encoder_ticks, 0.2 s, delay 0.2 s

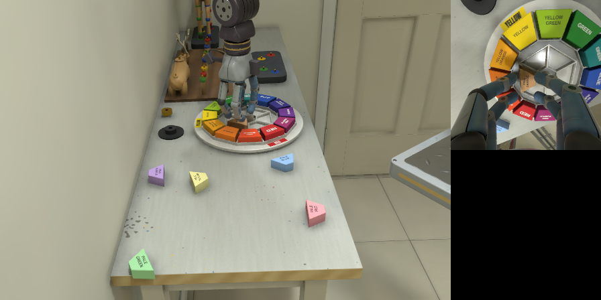R joints -14 54 96 0 30 79, 787 146 63, 0 0 -100, 43 -90 0, 28, tips 19 -22 146, 18 22 146, -18 21 146, -18 -21 146. Torso joints 520. Base. Camera 14 685 550, 71 -45 -54, -56 -83 -5
1884,2658,3143,2049,2393,2947,28,19,-22,146,18,22,146,-18,21,146,-18,-21,146,520,0,0,2048

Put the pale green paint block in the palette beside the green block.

1884,2647,3147,2049,2400,2947,37,19,-28,146,18,28,146,-18,28,146,-18,-28,146,520,0,0,2048
